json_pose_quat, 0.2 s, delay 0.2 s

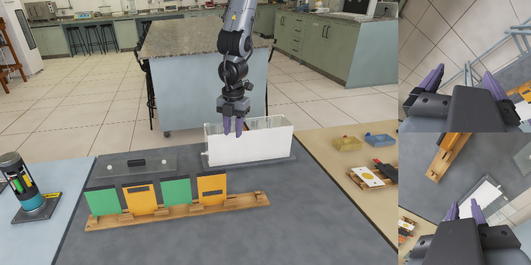R 147 -620 996, 0 0 -100, 24 -97 0, 30. L 568 -7 1131, 0 0 -100, 0 -100 0, 94. Base. Camera 708 -177 1415, -58 -64 -50, -71 70 -7
{"right": {"position": [0.147, -0.620, 0.996], "rotation": [0.001, -0.992, -0.123, 0.002], "gripper": 0.030}, "left": {"position": [0.568, -0.007, 1.131], "rotation": [0.000, -1.000, 0.000, 0.000], "gripper": 0.094}, "base": [0.000, 0.000, 0.000]}

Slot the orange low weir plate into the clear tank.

{"right": {"position": [0.204, -0.604, 0.996], "rotation": [0.001, -1.000, 0.027, 0.002]}, "left": {"position": [0.568, -0.007, 1.132]}}
